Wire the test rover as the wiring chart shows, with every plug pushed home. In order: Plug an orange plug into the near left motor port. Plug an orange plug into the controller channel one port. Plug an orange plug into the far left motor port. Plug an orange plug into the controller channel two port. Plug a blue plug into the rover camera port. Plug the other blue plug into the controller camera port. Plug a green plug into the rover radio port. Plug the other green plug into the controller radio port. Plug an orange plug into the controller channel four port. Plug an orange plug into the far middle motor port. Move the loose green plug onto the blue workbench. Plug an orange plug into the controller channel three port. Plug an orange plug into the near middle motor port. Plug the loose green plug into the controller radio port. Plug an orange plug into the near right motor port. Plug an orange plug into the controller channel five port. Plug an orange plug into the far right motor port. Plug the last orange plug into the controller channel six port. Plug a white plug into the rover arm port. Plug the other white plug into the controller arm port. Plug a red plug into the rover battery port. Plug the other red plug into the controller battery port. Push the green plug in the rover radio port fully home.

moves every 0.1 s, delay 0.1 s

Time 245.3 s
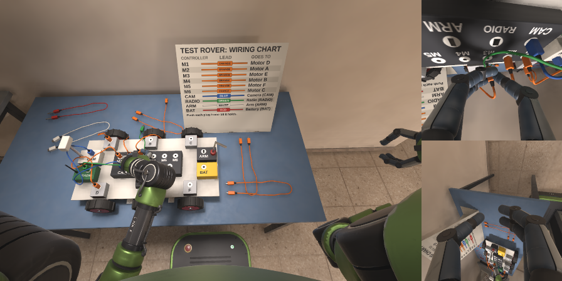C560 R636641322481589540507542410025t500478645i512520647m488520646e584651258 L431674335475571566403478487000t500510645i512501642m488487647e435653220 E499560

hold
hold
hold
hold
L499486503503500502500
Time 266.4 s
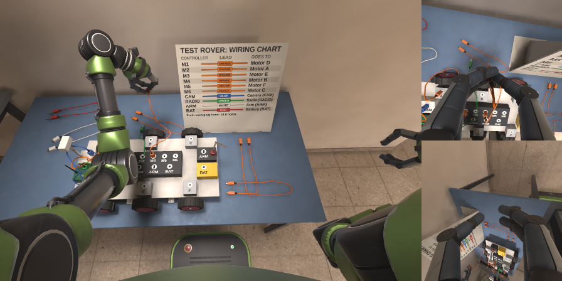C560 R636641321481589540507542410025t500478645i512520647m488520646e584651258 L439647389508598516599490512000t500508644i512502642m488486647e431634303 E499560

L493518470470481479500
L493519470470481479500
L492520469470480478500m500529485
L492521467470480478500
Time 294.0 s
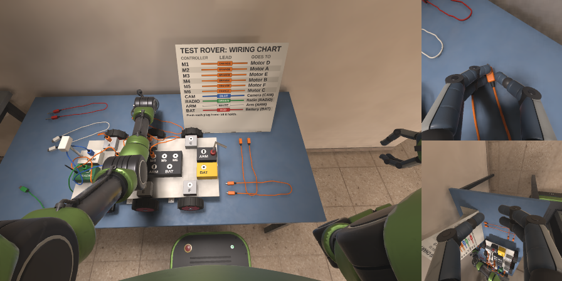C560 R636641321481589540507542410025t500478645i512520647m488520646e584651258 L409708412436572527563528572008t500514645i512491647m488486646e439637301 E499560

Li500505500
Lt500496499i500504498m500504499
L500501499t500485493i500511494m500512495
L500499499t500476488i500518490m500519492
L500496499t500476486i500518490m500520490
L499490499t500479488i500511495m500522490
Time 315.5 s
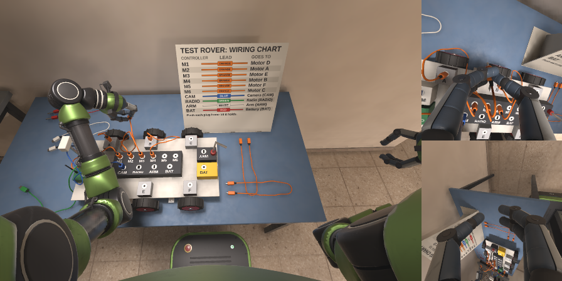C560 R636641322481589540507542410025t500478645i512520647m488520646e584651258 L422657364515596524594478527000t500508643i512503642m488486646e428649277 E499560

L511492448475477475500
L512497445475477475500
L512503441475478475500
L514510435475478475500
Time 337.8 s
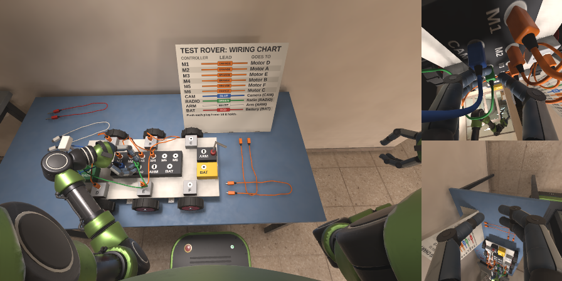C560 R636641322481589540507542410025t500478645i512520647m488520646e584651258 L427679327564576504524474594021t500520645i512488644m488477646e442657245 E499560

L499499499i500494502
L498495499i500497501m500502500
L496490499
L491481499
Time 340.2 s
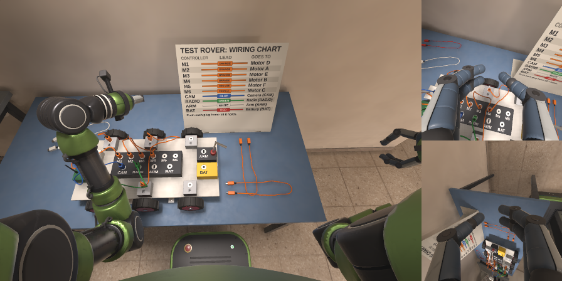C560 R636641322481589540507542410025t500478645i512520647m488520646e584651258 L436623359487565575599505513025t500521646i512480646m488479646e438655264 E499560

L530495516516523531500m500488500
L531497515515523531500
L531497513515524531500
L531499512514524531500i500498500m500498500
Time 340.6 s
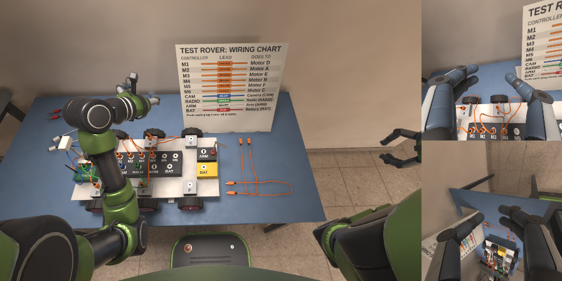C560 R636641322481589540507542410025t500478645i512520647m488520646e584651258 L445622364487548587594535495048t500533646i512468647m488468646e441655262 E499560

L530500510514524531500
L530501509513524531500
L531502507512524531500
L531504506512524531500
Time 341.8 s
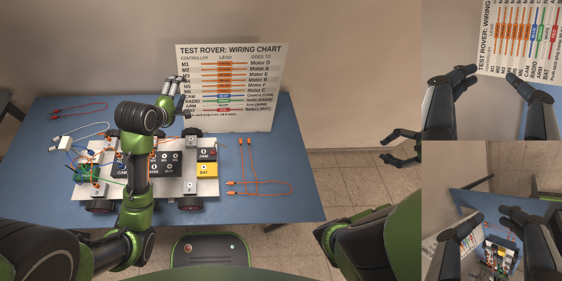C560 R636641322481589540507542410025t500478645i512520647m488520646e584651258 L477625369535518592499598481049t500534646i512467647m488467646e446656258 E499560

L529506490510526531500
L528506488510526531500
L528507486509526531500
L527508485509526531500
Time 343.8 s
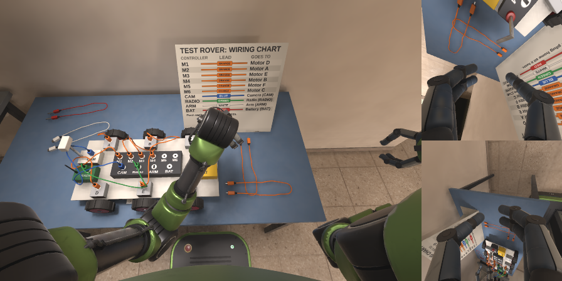C560 R636641322480589540507542410025t500478645i512520647m488520646e584651258 L516648340537591521451500587049t500534646i512467647m488467646e460653263 E499560

L499500498500501501500
hold
hold
L504509493499508510500
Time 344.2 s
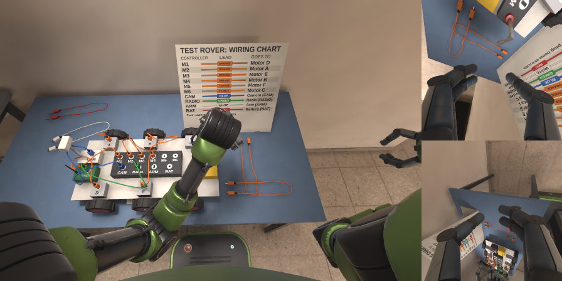C560 R636641322481589540507542410025t500478645i512520647m488520646e584651258 L516648339536591520452499588049t500534646i512467647m488467646e461653263 E499560

L509519486498516520500
L513528480497522528500
L513533477496524532500
L511535477495525533500
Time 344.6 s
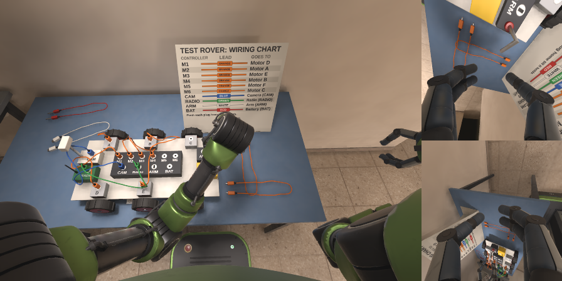C560 R636641322481589540507542410025t500478645i512520647m488520646e584651258 L519656334515598513472492596049t500534646i512467647m488467646e464653263 E499560

L510535478494524533500
L508536479493524533500
L508537481492523533500
L507538482491522533500
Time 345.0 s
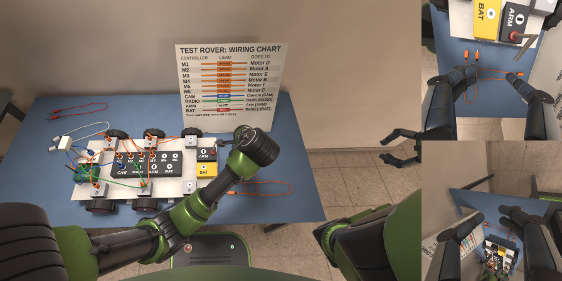C560 R636641322481589540507542410025t500478645i512520647m488520646e584651258 L522668328480598506501494600049t500534646i512467647m488467646e469651262 E499560

L507539483490521533500
L505542482489519533500
L504545483488516532500
L503547484487511529500
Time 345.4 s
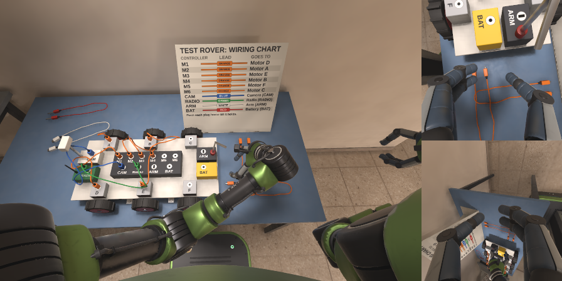C560 R636641322481589540507542410025t500478645i512520647m488520646e584651258 L523681322446584503522511597049t500534646i512467647m488467646e475649262 E499560

L503545487488507526500
L502536491489503521500
L501525495492501515500
L499514497495500509500
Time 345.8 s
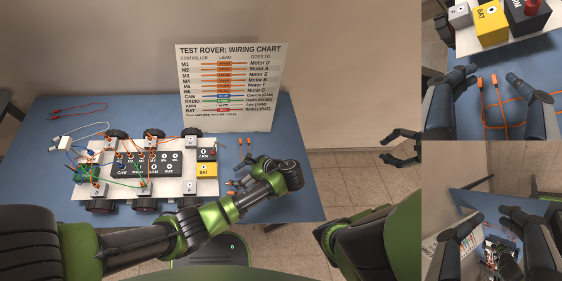C560 R636641322481589540507542410025t500478645i512520647m488520646e584651258 L523692319427568498523528593049t500534646i512467647m488467646e482646264 E499560

L499507498
hold
hold
hold
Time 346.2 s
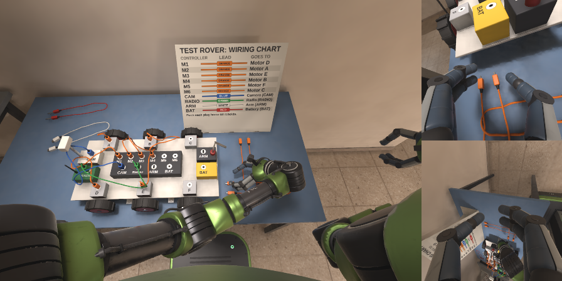C560 R636641322481589540507542410025t500478645i512520647m488520646e584651258 L523695319423564496521532592049t500534646i512467647m488467646e486644266 E499560

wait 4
L498499499
hold
hold
hold
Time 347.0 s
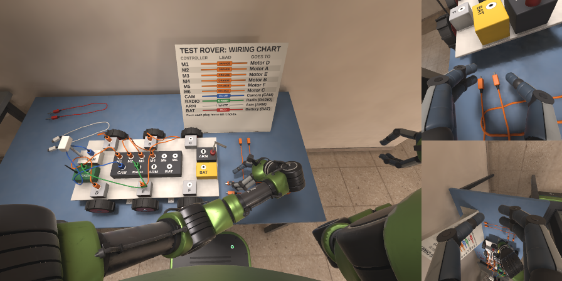C560 R636641322481589540507542410025t500478645i512520647m488520646e584651258 L523695319423564496521532592049t500534646i512467647m488467646e486644266 E499560

L498506499t500495500i500504500m500504500
L498512499t500488500i500512500m500512500
L498520499t500488500
L498524499500501499500t500497499i500502500m500502500
L498525499t500488496i500509498m500508498
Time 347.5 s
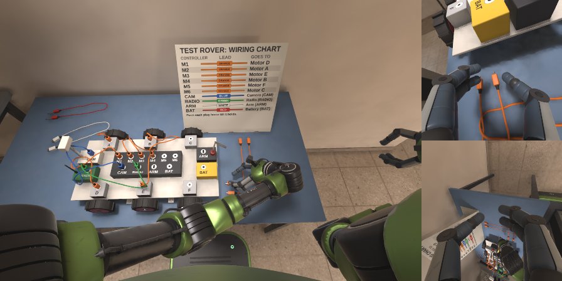C560 R636641322481589540507542410025t500478645i512520647m488520646e584651258 L523699319423564496521532592029t500523646i512477647m488477646e486643266 E499560

L498523499t500497499i500502500m500501500
L499517500t500488497i500510498m500510498
L499512500t500503502i500501501m500501501
L500507500t500496499i500504499m500504499
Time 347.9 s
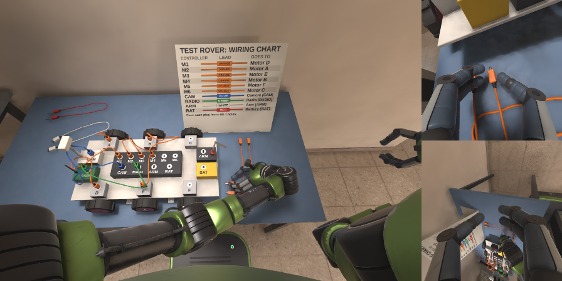C560 R636641322481589540507542410025t500478645i512520647m488520646e584651258 L523706319423564496522532592020t500517644i512481646m488480646e487643266 E499560

L500504499t500505502i500498501m500498501
hold
hold
Lt500503501
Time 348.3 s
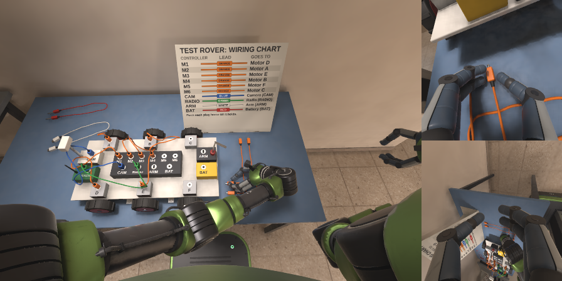C560 R636641322481589540507542410025t500478645i512520647m488520646e584651258 L523708319424564496522532592019t500518645i512482646m488481646e488642267 E499560

Lt500497501i500504500m500504500
hold
Lt500496500i500505500m500504500
Lt500495500i500505500m500504500
Lt500495500i500504500m500504500
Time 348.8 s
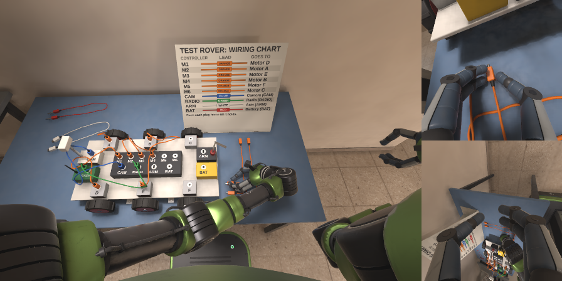C560 R636641322480589540507542410025t500478645i512520647m488520646e584651258 L523708319424564497522532592013t500515645i512485646m488484646e488642267 E499560

Li500505500m500504500
Lt500501500i500505500m500499500
Li500505500
Li500505500
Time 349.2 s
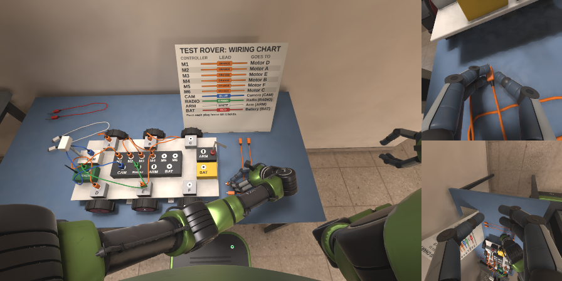C560 R636641322481589540507542410025t500478645i512520647m488520646e584651258 L523708319424564496522532592007t500512646i512490647m488486647e488642267 E499560

Lt500498500i500500499m500502500
Lt500488495i500506497m500509497
Lt500479489i500513493m500517493
Lt500475485i500518491m500522490
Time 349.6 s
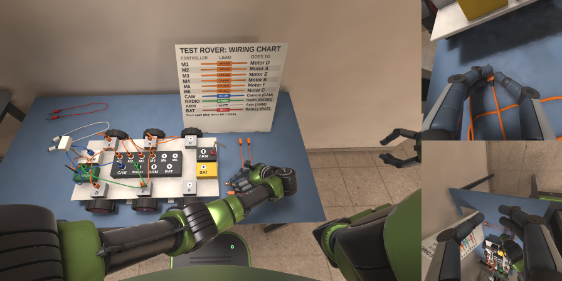C560 R636641322481589540507542410025t500478645i512520647m488520646e584651258 L523708319424564496522532592004t500511645i512494645m488486647e487642267 E499560

L499499499t500478487i500514492m500523489
L498497499t500481490i500511494m500524489
L499493499m500525488
L498488499i500509495
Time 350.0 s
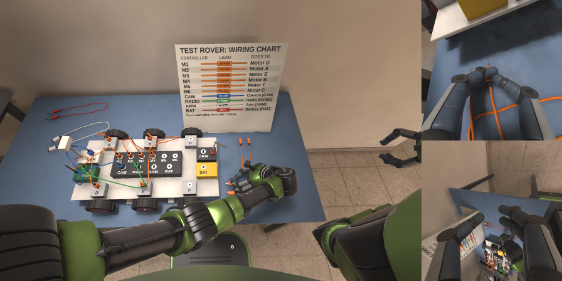C560 R636641322480589540507542410025t500478645i512520647m488520646e584651258 L523708319424564496522532592000t500507642i512502642m488485647e487642267 E499560

L498482499t500482490
L498479499
L499478499
L500482499
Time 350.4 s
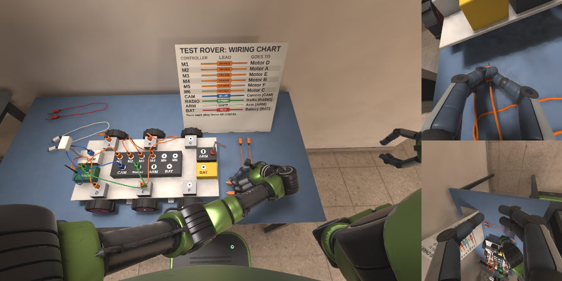C560 R636641322480589540507542410025t500478645i512520647m488520646e584651258 L523702319424565497523532592000t500507643i512502642m488485647e485644266 E499560

L500488499
hold
hold
hold
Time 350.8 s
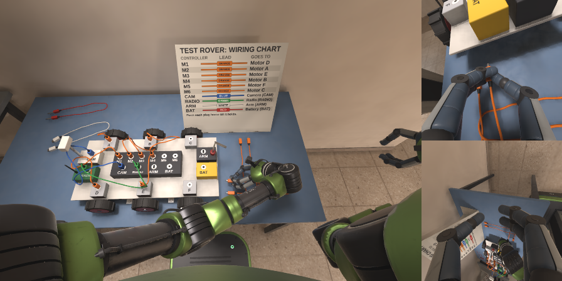C560 R636641322480589540507542410025t500478645i512520647m488520646e584651258 L523699319424565496523532592000t500507643i512502642m488485647e485644265 E499560

Lt500483491m500526487
L498497499
L497487499501498498500
L495473498501497495500
L495454497503495491500
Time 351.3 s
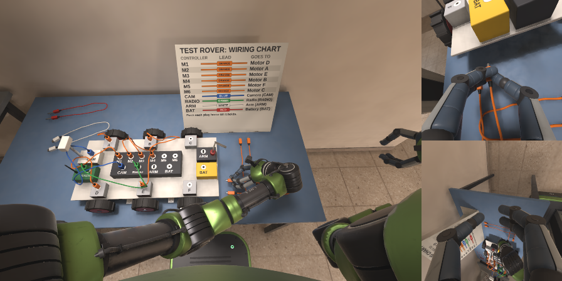C560 R636641322480589540507542410025t500478645i512520647m488520646e584651258 L522696319425566496522531593000t500507643i512502642m488485647e484645265 E499560

L495439496505495487500
L496427496508496483500
L496421496510497480500
L497418495512499477500
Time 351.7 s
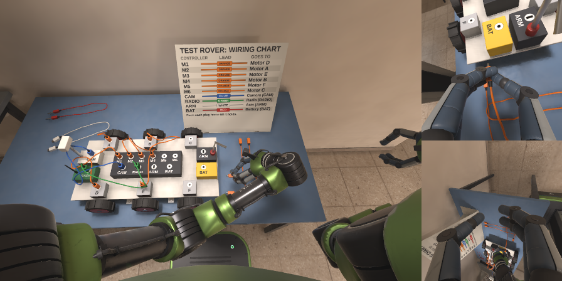C560 R636641322480589540507542410025t500478645i512520647m488520646e584651258 L522678318435576497522522595000t500507643i512502642m488485647e480647263 E499560

L498417494514500474500
L499416495515501472500
L498416496515501470500
L497416497515501469500t500484492m500527486
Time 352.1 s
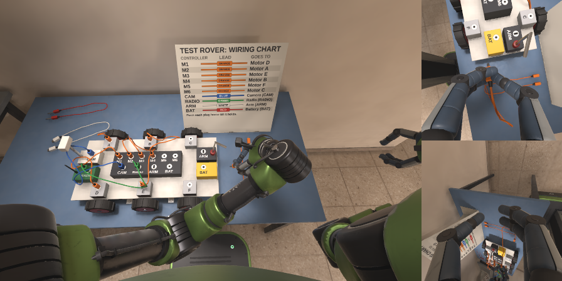C560 R636641322480589540507542410025t500478645i512520647m488520646e584651258 L522652317461591510525501597000t500507643i512502642m488485647e476649261 E499560

L497417497515501470500
L498418498515501471500
L500419499515500473500
L502418501515499474500
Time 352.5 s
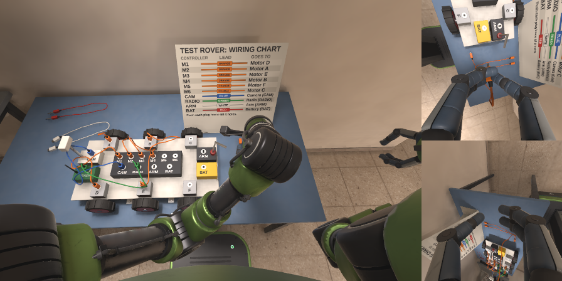C560 R636641322480589540507542410025t500478645i512520647m488520646e584651258 L523626317493596526522476595000t500507643i512502642m488485647e479648263 E499560

L503417503514497476500
L505415506513494478500
L505415508513491479500
L505416504512489480500
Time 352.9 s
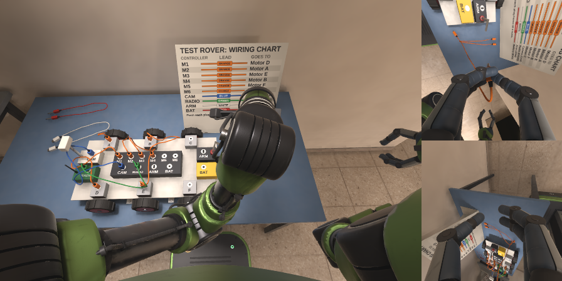C560 R636641322481589540507542410025t500478645i512520647m488520646e584651258 L525599319517590540510458590000t500507643i512502642m488485647e490640268 E499560

L504418499511489480500
L502422494509490481500
L499428493508492483500
L497442495506494486500
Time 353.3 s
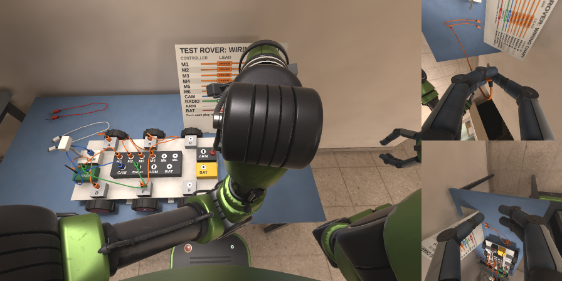C560 R636641322481589540507542410025t500478645i512520647m488520646e584651258 L527572319531579553489448584000t500507643i512502642m488485647e507625273 E499560

L495456498504495490500t500484493m500527485
L496474499502497494500
L497487500501498497500
hold
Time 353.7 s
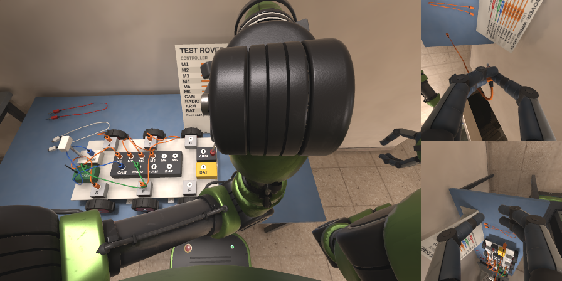C560 R636641322481589540507542410025t500478645i512520647m488520646e584651258 L526558319536573558479446581000t500508644i512502642m488486646e516613275 E499560

hold
hold
hold
hold
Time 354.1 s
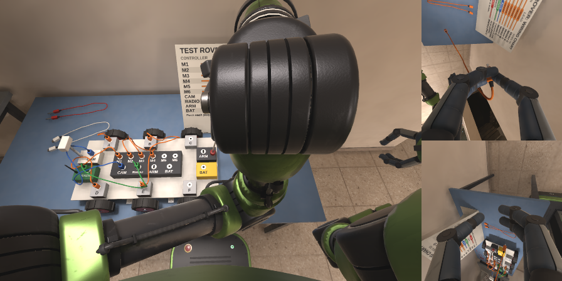C560 R636641322480589540507542410025t500478645i512520647m488520646e584651258 L526558319536573558478446581000t500508644i512502642m488486646e516613275 E499560

L498499498
hold
hold
hold
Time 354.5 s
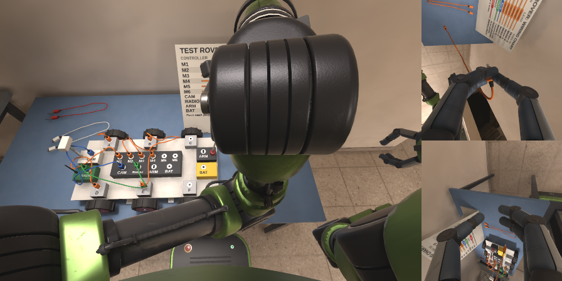C560 R636641322480589540507542410025t500478645i512520647m488520646e584651258 L526558319536573558478446581000t500508644i512502642m488486646e516612275 E499560

hold
hold
hold
hold
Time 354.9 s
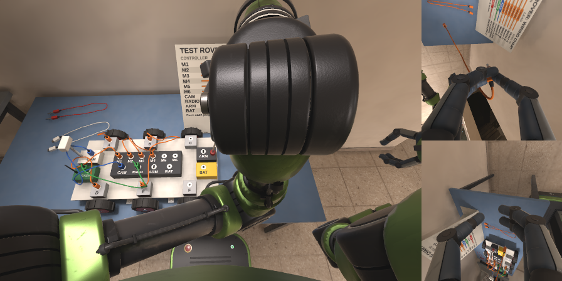C560 R636641322480589540507542410025t500478645i512520647m488520646e584651258 L526558319536573558478446581000t500508644i512502642m488486646e516612275 E499560

hold
hold
hold
hold
